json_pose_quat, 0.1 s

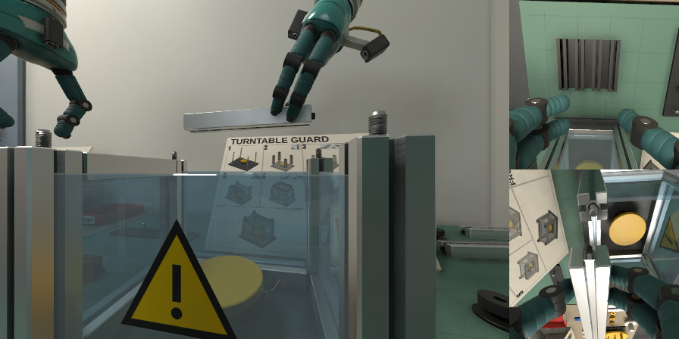R 406 -142 255, 19 38 -90, -89 45 0, 23, tips 0 -23 145, 12 18 146, -12 18 146. L 497 194 236, -1 0 -100, 88 -48 -1, 43, tips 0 31 145, 12 -30 146, -12 -30 146. Base. Head -17 0. Camera 187 -26 172, 96 -30 0, -30 -96 0
{"right": {"position": [0.406, -0.142, 0.255], "rotation": [0.188, -0.511, 0.831, 0.116], "gripper": 0.023, "thumb": [0.000, -0.023, 0.145], "index": [0.012, 0.018, 0.146], "middle": [-0.012, 0.018, 0.146]}, "left": {"position": [0.497, 0.194, 0.236], "rotation": [0.002, -0.859, -0.512, 0.003], "gripper": 0.043, "thumb": [0.000, 0.031, 0.145], "index": [0.012, -0.030, 0.146], "middle": [-0.012, -0.030, 0.146]}, "base": [0.000, 0.000, 0.000], "head": [-0.300, 0.000]}

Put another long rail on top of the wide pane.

{"right": {"position": [0.403, -0.137, 0.238], "rotation": [0.190, -0.512, 0.830, 0.118], "gripper": 0.008, "thumb": [0.000, 0.007, 0.131], "index": [0.012, -0.005, 0.137], "middle": [-0.012, -0.009, 0.132]}, "left": {"position": [0.498, 0.194, 0.237], "rotation": [0.001, -0.859, -0.512, 0.003], "gripper": 0.044, "index": [0.012, -0.029, 0.146], "middle": [-0.012, -0.029, 0.146]}, "head": [-0.297, 0.000]}
